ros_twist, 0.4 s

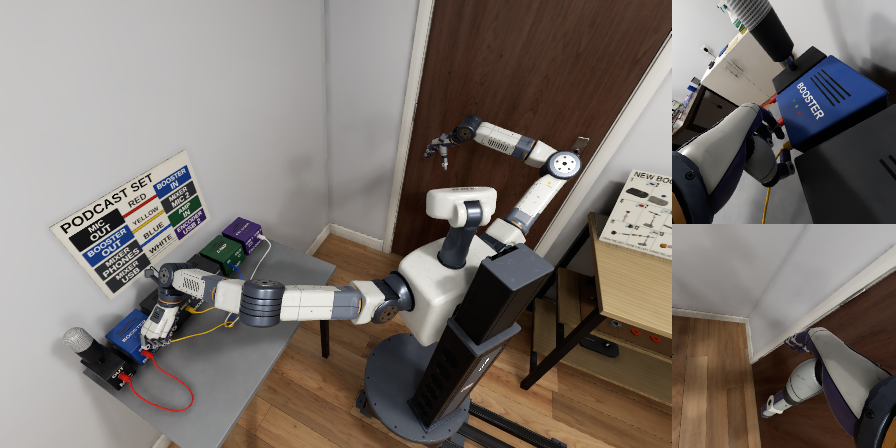R 517 -340 232, 0 0 -100, 100 0 0, 96, tips 15 -12 123, 21 106 124, 4 106 125, -13 107 122, -28 104 102. L 307 819 50, -3 6 -100, 60 -80 -7, 8, tips 16 -30 106, 18 -62 107, 7 -45 63, -10 -43 56, -22 -42 51. Base. Camera -331 564 939, 66 -33 -68, -45 -89 0

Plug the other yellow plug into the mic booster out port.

right_twist: {linear: {x: 0.000, y: 0.000, z: 0.000}, angular: {x: 0.00, y: 0.00, z: 0.00}}
right_gripper: {position: 0.096}
right_thumb: {thumb_x: 0.000, thumb_y: 0.000, thumb_z: 0.000}
right_index: {index_x: 0.000, index_y: 0.000, index_z: 0.000}
right_middle: {middle_x: 0.000, middle_y: 0.000, middle_z: 0.000}
right_ring: {ring_x: 0.000, ring_y: 0.000, ring_z: 0.000}
right_little: {little_x: 0.000, little_y: 0.000, little_z: 0.000}
left_twist: {linear: {x: -0.031, y: -0.023, z: 0.055}, angular: {x: 0.00, y: 0.00, z: 0.00}}
left_gripper: {position: 0.010}
left_thumb: {thumb_x: 0.003, thumb_y: -0.003, thumb_z: -0.003}
left_index: {index_x: 0.001, index_y: -0.005, index_z: 0.003}
left_middle: {middle_x: 0.000, middle_y: 0.004, middle_z: 0.022}
left_ring: {ring_x: 0.001, ring_y: 0.009, ring_z: 0.020}
left_little: {little_x: -0.001, little_y: 0.004, little_z: 0.013}
cmd_vel: {linear: {x: 0.000, y: 0.000}, angular: {z: 0.000}}
